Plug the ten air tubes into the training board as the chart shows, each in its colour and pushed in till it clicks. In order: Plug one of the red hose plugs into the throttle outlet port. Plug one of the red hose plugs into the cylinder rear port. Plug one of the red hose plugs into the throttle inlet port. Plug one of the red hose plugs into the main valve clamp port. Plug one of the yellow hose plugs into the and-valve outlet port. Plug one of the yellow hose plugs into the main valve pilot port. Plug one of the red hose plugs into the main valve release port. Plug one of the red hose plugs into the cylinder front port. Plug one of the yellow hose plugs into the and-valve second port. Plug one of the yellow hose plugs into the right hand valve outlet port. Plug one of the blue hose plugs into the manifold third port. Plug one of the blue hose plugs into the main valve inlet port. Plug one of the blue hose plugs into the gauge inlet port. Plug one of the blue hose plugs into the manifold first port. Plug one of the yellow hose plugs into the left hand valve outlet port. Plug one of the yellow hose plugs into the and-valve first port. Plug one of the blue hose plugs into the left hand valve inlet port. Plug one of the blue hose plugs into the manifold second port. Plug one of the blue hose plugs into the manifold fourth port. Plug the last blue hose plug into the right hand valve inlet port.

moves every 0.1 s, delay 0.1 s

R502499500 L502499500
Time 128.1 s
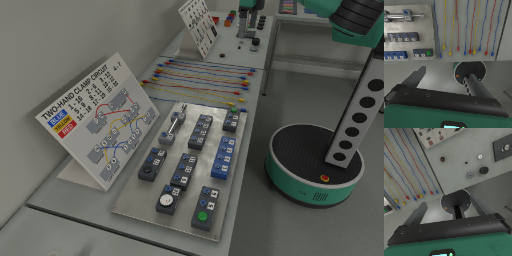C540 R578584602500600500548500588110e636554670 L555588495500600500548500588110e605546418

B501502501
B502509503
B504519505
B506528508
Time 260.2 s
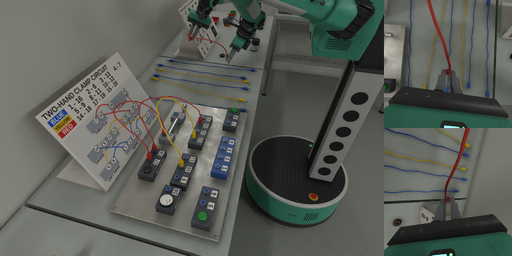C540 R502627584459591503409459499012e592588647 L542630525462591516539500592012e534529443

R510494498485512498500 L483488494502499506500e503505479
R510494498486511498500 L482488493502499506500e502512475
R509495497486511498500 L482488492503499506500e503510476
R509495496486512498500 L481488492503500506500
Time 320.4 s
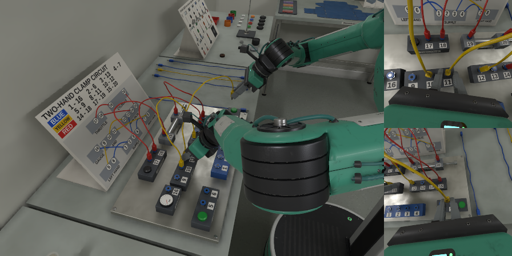C540 R541632454442581512520500598012e623621518 L498653399450581531553500585026e533559303

R502503500 L523478486499499499500
R502507501 L530472483498499496500e507477485
R502513502 L532468482496499494500e508470486
R501518503 L532466483495499493500e509469487
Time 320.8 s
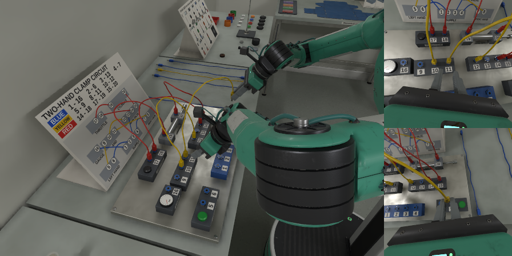C540 R541635455442581512520500598012e625622518 L509642392454584528552500586026e536550296

R501521503 L531465484495498492500e510470488
R501521503 L530464485495498491500e511470489
R501519501 L528462486495498491500e512471489
R501518500 L526462488495498492500e512473491
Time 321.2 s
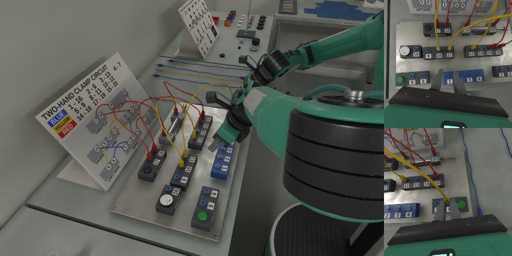C540 R541644456442581512520500598012e629624518 L521627386463590521550500587026e541538290

R502515500 L520469491496498493500e510479493
R501511500 L514477494497499495500e507486495
R501505499 L508487497e504492498
Le501497500
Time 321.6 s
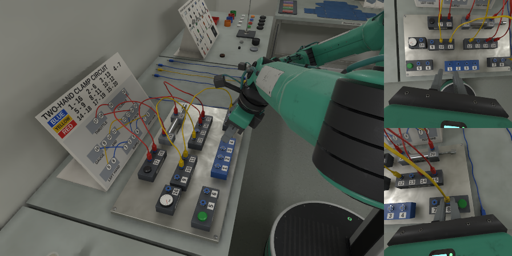C540 R541649456442581512520500598012e631626518 L527618383469593517548500588026e544531288

L502499499
R501499500
L501499500
hold
R501500500
L500499501
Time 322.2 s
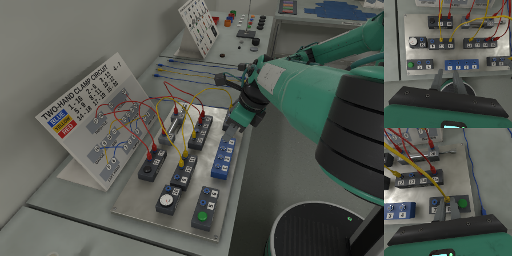C540 R541649456442581512520500598012e631626518 L527617383469594517548500588026e544531288

hold
L501499500
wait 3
R500500499
hold
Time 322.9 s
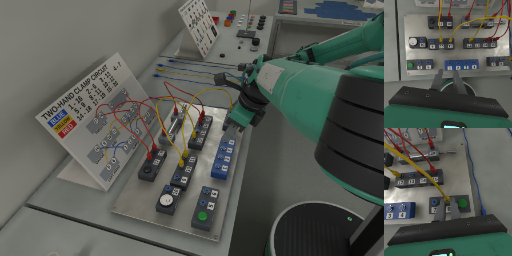C540 R541649456442581512520500598012e631626518 L527617383469594517548500588026e544531288

R501500500
R501501500
R501503500
R501505500
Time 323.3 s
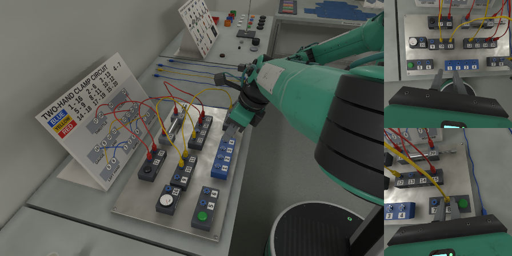C540 R541650455442581512520500598012e631627518 L527617383469594517548500588026e544531288

R501505500
R501505501
R501505501
R501506501
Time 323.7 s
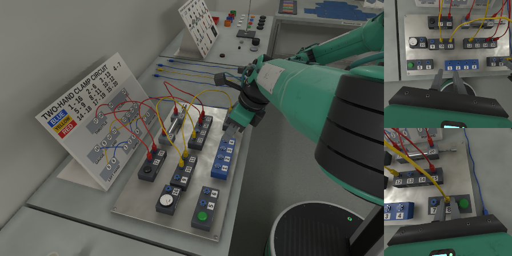C540 R541652456442581512520500598012e632627518 L527617383469594517548500588026e544531288

R501506501
R501507501
R501509500500501499500
R501511500
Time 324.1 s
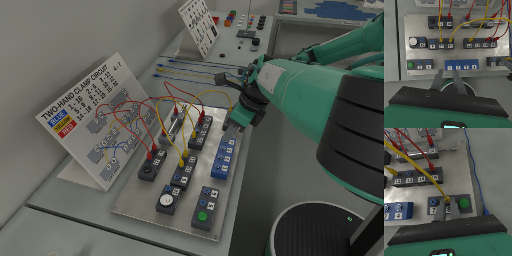C540 R541653455441580512520500598012e633628517 L527617383469594517548500588026e544531288

R501511500
R501510501
hold
hold
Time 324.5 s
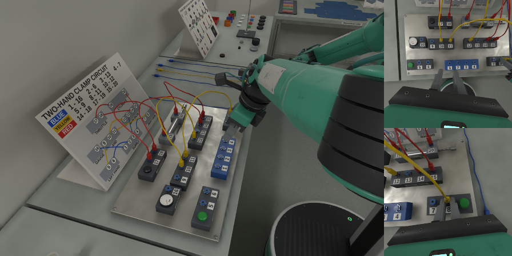C540 R541654455441580512521500598012e633628517 L527617383469594517548500588026e544531288

R501507501
R501504501
R500501501
R500498501e496495501
hold
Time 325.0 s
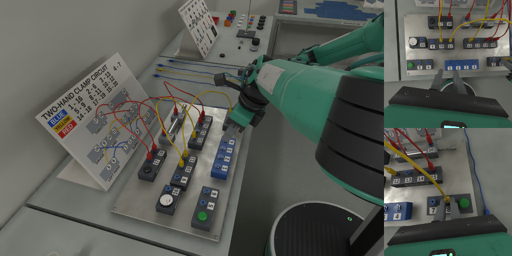C540 R541654456442581512520500598012e632628517 L527617383469594517548500588026e544531288

hold
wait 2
R500497501
R500496501
hold
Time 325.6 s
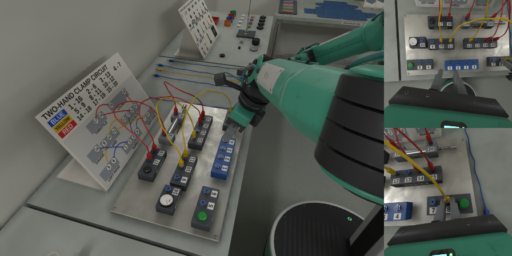C540 R541654456443581512520500598012e632627518 L527617383469594517548500588026e544531288

hold
R501496501500500501514 L505495499499499498500
R501497501500500501510 L510491499499499497500
L516488499498498495500
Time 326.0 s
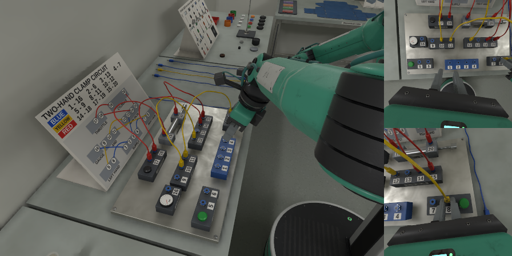C540 R541653456443581511520501598022e632627518 L528616383471594516547500588026e545530288

R503499499 L520486499497497493503
R510495497 L520484500496497492500
R517488496 L520483501496497493495
R521475498501498501500 L521483500496497493500
